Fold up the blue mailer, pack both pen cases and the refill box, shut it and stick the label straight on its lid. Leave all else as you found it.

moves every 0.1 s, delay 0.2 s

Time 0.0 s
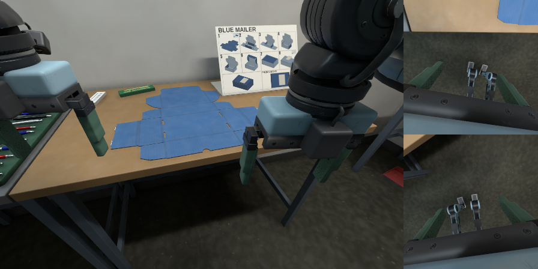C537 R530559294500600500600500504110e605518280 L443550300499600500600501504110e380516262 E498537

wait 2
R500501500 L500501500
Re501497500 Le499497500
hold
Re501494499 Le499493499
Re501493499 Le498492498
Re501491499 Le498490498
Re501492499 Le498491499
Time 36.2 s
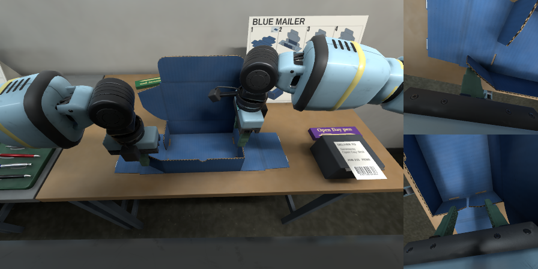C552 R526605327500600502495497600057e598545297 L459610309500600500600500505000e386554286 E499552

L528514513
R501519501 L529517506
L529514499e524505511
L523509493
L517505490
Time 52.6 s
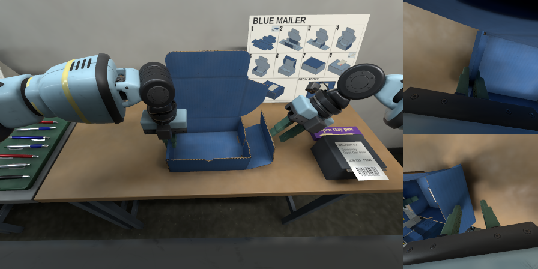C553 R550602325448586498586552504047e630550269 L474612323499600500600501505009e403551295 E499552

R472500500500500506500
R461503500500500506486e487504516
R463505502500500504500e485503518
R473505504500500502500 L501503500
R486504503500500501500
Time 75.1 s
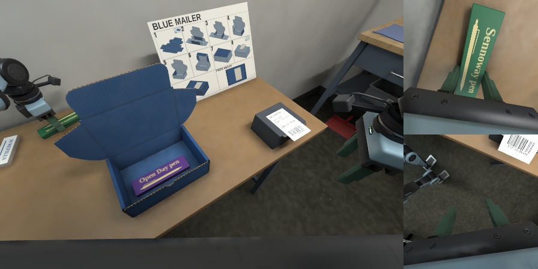C553 R577590294500600500542500591061e640539249 L367621349500600500574500433043e373556273 E499552

L522447496500506500500
L533457493500509500500
L543468492499510500500
L550477490499511500500
L555486490500512500500e503494504
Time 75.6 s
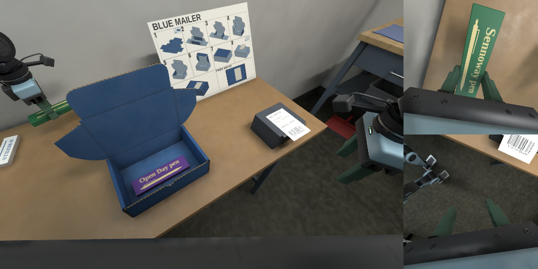C553 R577590294500600500542500591061e640539249 L379599347499600501568501426043e370547271 E499552

L556492489500511499500e505495506
L557496489499511499500e508498509
L557498489499511499500e512500514
L557500489500511499500e513501514
L557500489500511500500e517500517
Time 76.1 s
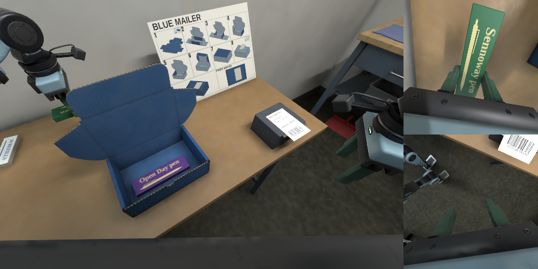C553 R577590294500600500542500591061e640539249 L406593342499600500552501415043e373545273 E499552

L557502489500511500500e521501520
L553503490500511499500e521502519
L532502494500507499500
L510500498
hold
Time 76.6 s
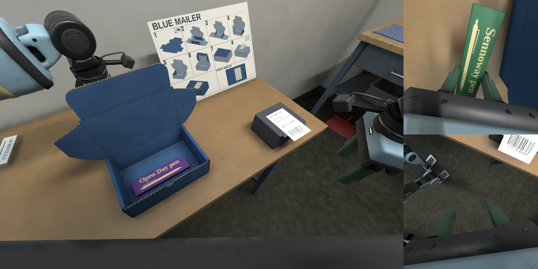C553 R577590294500600500542500591061e640539249 L439593336500600500531500405043e383545284 E499552

hold
hold
hold
B499502505
B497507518
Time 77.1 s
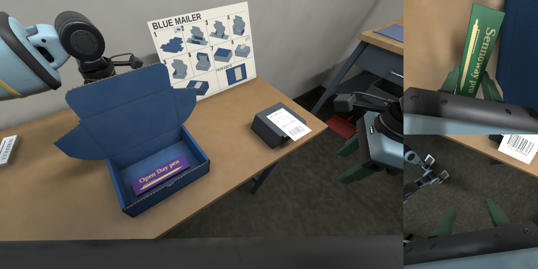C553 R577590294500600500542500591061e640539249 L440593336500600500531500405043e384545284 E499552

B493515535
B489522550
B487526559
B488526560
B489523553
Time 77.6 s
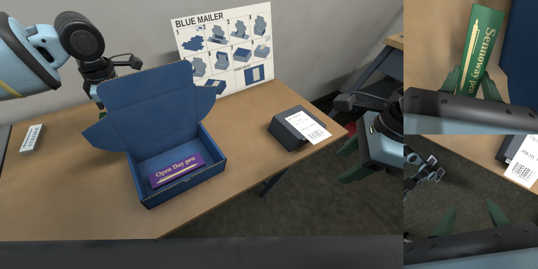C553 R577590294500600500542500591061e640539249 L439593336500600500531500405043e383545283 E499552

B491517541
B495510525
hold
hold
hold
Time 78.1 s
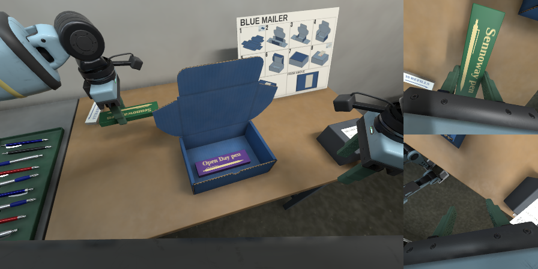C553 R577590294500600500542500591061e641539250 L440593336501600501531500405043e384545284 E499552

hold
hold
hold
hold
hold
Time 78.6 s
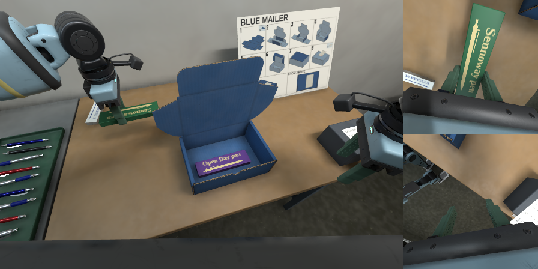C553 R577590294500600500542500591061e640539249 L440593336500600500531500405043e384545284 E499552

L495494476
L490489452
L491488443
L498490443e478494476
L515494449
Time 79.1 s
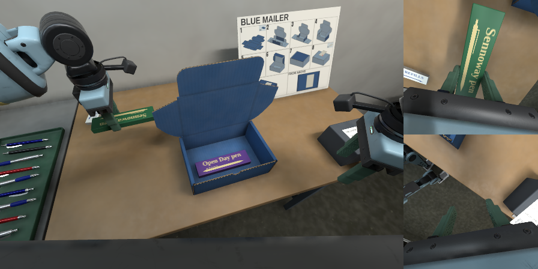C553 R577590294500600500542500591061e640539249 L438591325500600501531501405043e377545278 E499552

L533498457
L547502471
L555503484499501500500
L558505494e546496538
L559506500
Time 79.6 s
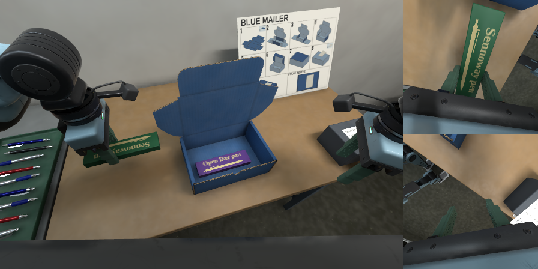C553 R577590294500600500542500591061e640539249 L450589301500600501531501405043e377543278 E499552

L559506505
L558507508
L557507510
L557507511
L557507513e554501511
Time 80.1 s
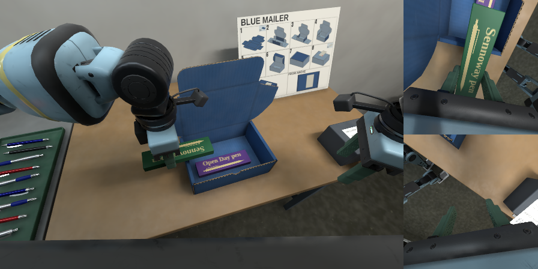C553 R577590294500600500542500591061e640539249 L482592302499600500530500405043e406543296 E499552

L553507514e551500507
L532504510
L510501504
L500498501500500499500
hold
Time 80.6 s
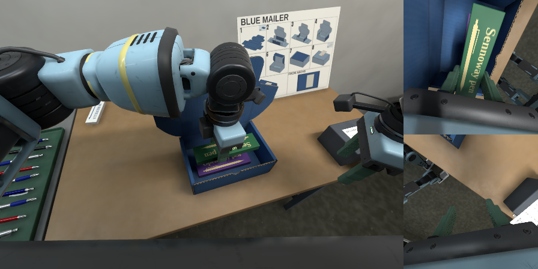C553 R577590294500600500542500591061e640539249 L508596308499600500530500405043e432544302 E499552

L499503501
L500518504
L500533506
L500537505
L500533502
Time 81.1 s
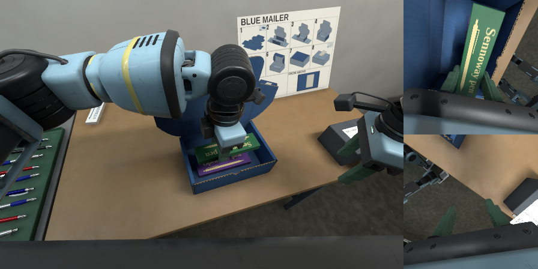C553 R577589294500600500542500591061e640539249 L509601309500600500530500405043e432548302 E499552

L500525500
L500518499500500500518
L500510500e500502499
L500503500
hold
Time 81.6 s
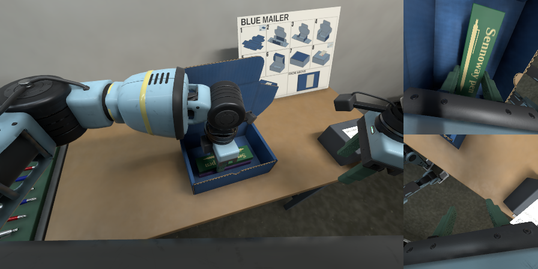C553 R577589294500600500542500591061e640539249 L509615310500600500530500405044e433555301 E499552

hold
hold
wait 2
L487478498
L473457496500498500500
L461454494500493500500
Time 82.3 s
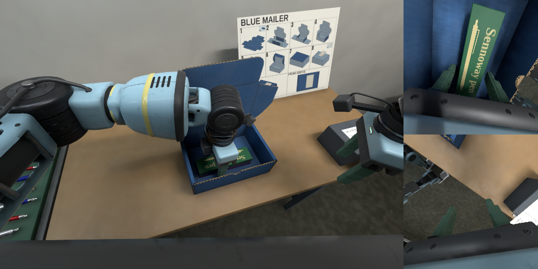C553 R577590294500600500542500591061e640539249 L509616310500600500530500405061e433555302 E499552

L454461492500488500500e456477493
L449466492500485500500e450479488
L446470492500484501503e448483483
L444473492499484501500e450486479
L444476491499484500500e449489474
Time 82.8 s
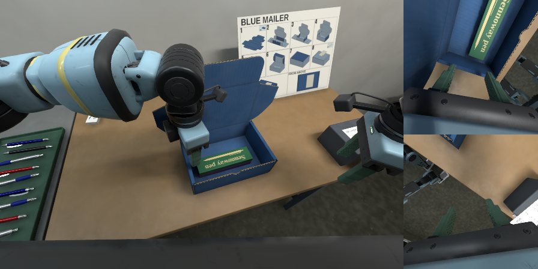C553 R577590294500600500542500591061e640539249 L487594306500600500545500411061e411543298 E499552

L442479492499483500500e450492469
L441480494500483501500e450493464
L440484496500484501500e455496461
L441488501499484501500e459500460
L445497514499483501500e469504466
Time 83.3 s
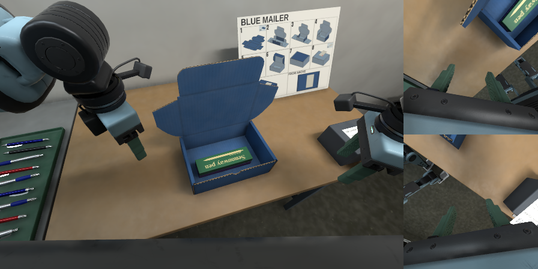C553 R577590294500600500542500591061e640539249 L456581302501600501570500429064e383538282 E499552

L452507528499483500500e480507476
L464515541500484500500e493509492
L475520550500484501503e504509507
L479521553500484501500e511507515
L478519554500484501500e513506516
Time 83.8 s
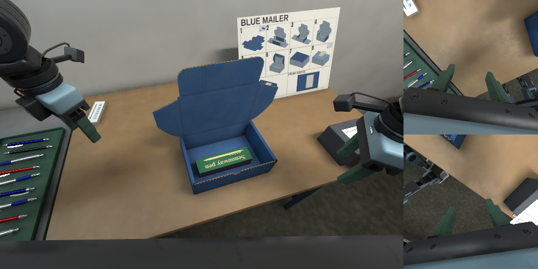C553 R577590294500600500542500591061e640539249 L429581313501600500589499454064e368540267 E499552

L474517553501484501500e514505516
L470517551501484500500e515505517
L465514549501483500500
L462511546501484501500
L462508541501485501500
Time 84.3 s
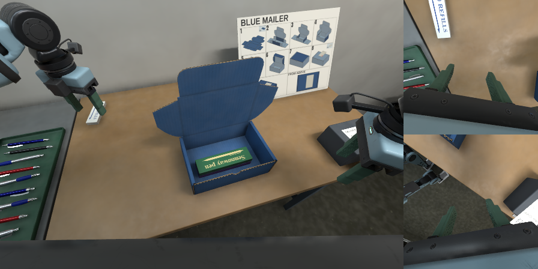C553 R577590294500600500542500591061e640539249 L412592344501600499599499486067e377544278 E499552

L463507536501486500500
L472505525501490500500
L488502511
hold
hold
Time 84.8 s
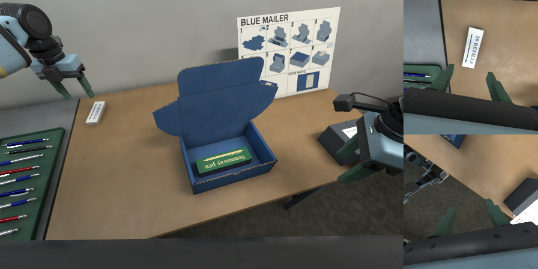C553 R577590294500600500542500591061e640539249 L394595361501600499599499510067e386545285 E499552

hold
hold
hold
L501500501
hold
hold
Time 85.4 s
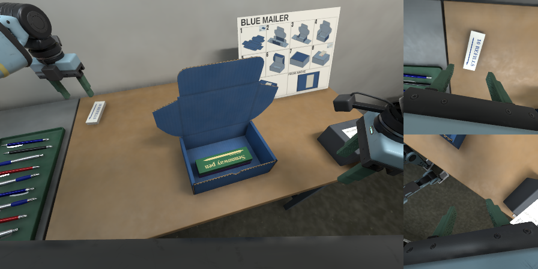C553 R577590294500600500542500591061e640539249 L394595362500600500600500510067e386545285 E499552

hold
L501521501
L502542502
L502546502e504518503
L501539502e504514502
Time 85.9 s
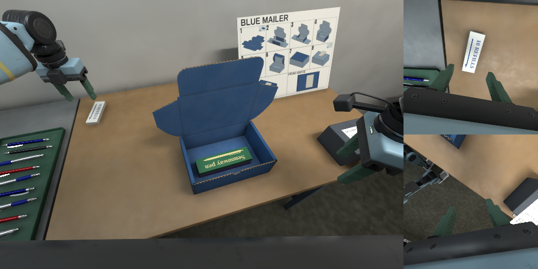C553 R577590294500600500542500591061e640539249 L395602362500600500600500510067e386547286 E499552

L501531500
L500525499
L500514500
hold
hold
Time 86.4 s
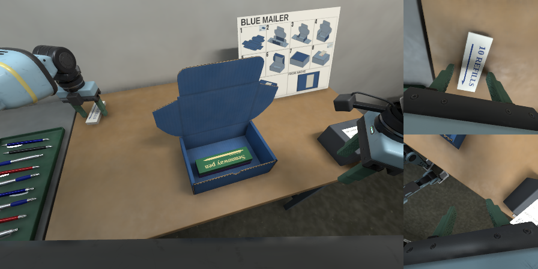C553 R577590294500600500542500591061e640539249 L395620363500600500600500510067e389556287 E499552

L500500500500500500460
L500500500500500500460
L500500500500500500460
hold
hold
hold
